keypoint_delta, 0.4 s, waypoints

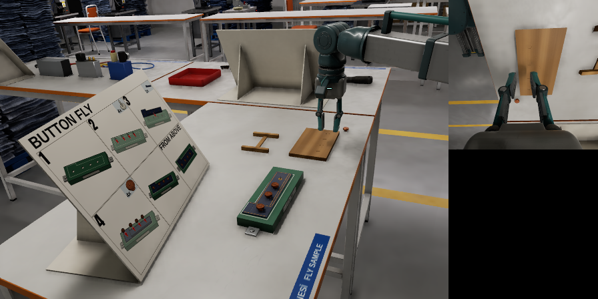R 251 399 922, 0 100 0, -90 0 44, 27. Base. Camera 468, -4 44 90, 100 8 0

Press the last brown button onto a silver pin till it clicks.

R572519593502499500502499500
